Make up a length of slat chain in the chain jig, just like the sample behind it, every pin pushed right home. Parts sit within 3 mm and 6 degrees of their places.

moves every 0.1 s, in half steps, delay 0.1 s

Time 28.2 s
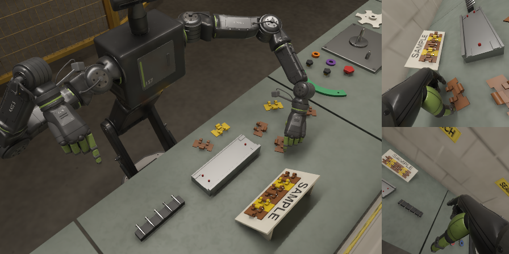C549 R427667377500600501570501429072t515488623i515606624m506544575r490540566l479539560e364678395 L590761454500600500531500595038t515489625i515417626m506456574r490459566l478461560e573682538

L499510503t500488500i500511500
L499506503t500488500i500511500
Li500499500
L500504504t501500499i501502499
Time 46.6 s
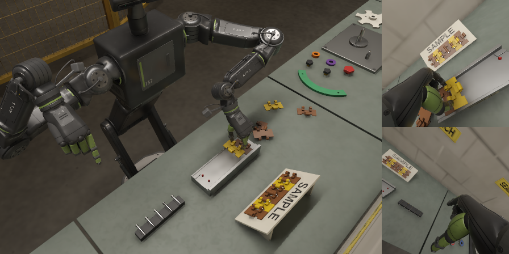C549 R427668377500600501570501429072t515488623i515606624m506544575r490540566l479539560e364678395 L539748443500600500430500572022t515479624i516429625m507455563r490457556l478458551e572684518

hold
hold
hold
hold
L500508500499498498500
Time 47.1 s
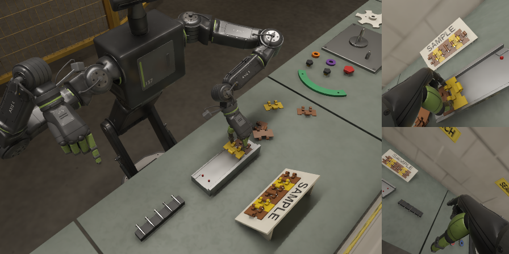C549 R427667377500600501570501429072t515488623i515606624m506544575r490540566l479539560e364678395 L539749443500600500429500571022t515479624i516429625m507455563r490457556l478458551e571685517

L500516500
L504516500501498497500
L509510500
L510508502
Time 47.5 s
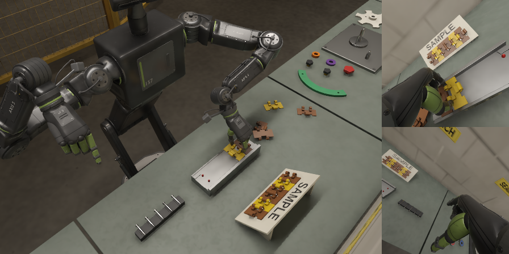C549 R427668377500600501570501429072t515488623i515606624m506544575r490540566l479539560e364678395 L539752442501600500428501570022t515479624i516429625m507455563r490457556l478458551e571687516

L510508506
L509508509
L509506509t503483496i501514497
L506504508
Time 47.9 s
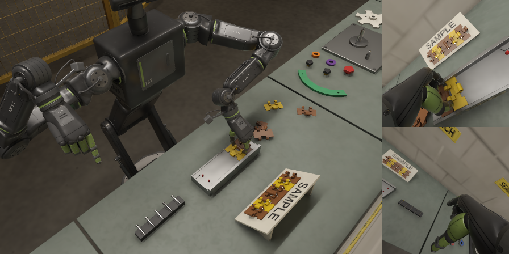C549 R427667377500600501570501429072t515488623i515606624m506544575r490540566l479539560e364678395 L541754443501600500428501570022t514480624i516430625m507455563r490457556l478458551e571688518

L505502506500502500500
hold
hold
hold
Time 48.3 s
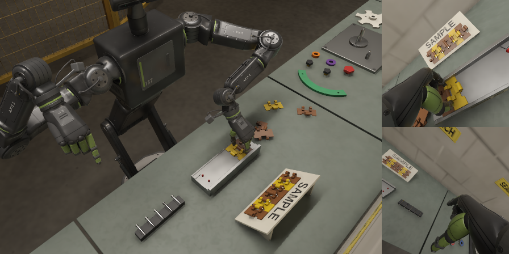C549 R427668377500600501570501429072t515488623i515606624m506544575r490540566l479539560e364678395 L542755444501600500429501571023t515480624i516430625m507455563r490457556l478458551e571688519

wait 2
Lt501492499i500507499
Lt500499500i500500501
Lt500502500i500498500
Lt500504500i500496500
Lt500505500i500493500m500501503r500501502l500501501
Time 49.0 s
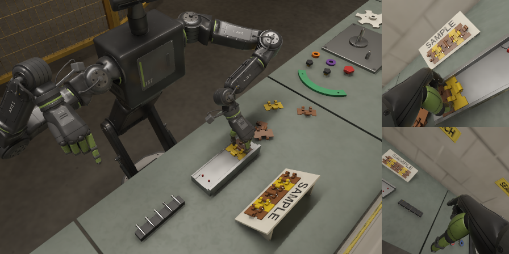C549 R427668377500600501570501429072t515488623i515606624m506544575r490540566l479539560e364678395 L542755444501600500429501570026t515482624i516428626m507455563r490457556l478458551e571688519

Lt501505500i500493500m500501506r500504504l501502505
Lt501502500r500501505l500501504
Lt500500499m500500506r500501503l501502504
L499492503t499500500i499496500m500500506r500499504l500501504
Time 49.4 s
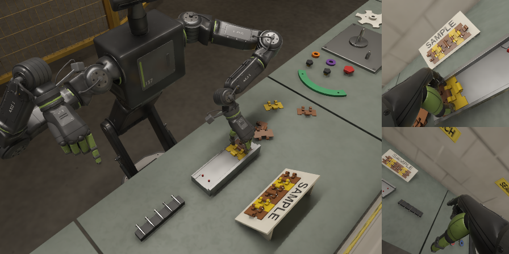C549 R427667377500600501570501429072t515488623i515606624m506544575r490540566l479539560e364678395 L542755444501600500429501570033t516487624i516422625m507456568r490459560l478460555e571688519

L499482503l501500504
L502464504502506499500t500505501i500492500r500499503
L506444508503518496500t500505500i500494500r500500502e506458517
Re500500500 L512446516506534490500t500506500i500495500l500500501e509450533
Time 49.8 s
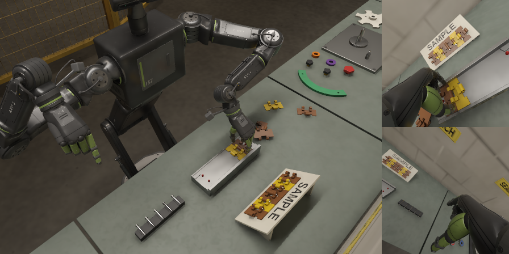C549 R427668377500600501570501429072t515488623i515606624m506544575r490540566l479539560e364678395 L542750444502600501432501573038t515489625i515416626m506456574r490458564l479461559e572686520

L519472524511552486500r500501501e508458549
L523494529511564481500t500504500i500497500r500501501
L526498530507568479500
L524502531507566477500t500504500i500496500
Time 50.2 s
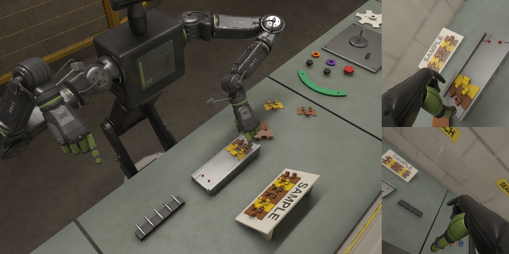C549 R427667377500600501570501429072t515488623i515606624m506544575r490540566l479539560e364678395 L547744449515599504466501594046t515494625i515412626m506456574r490459565l479461560e573677530

L525502532505566478500
L525502532502568477500t500505500i500496500e491476569
L526500534498568477500t500503500
L526500534494568478500t500504500i500496500
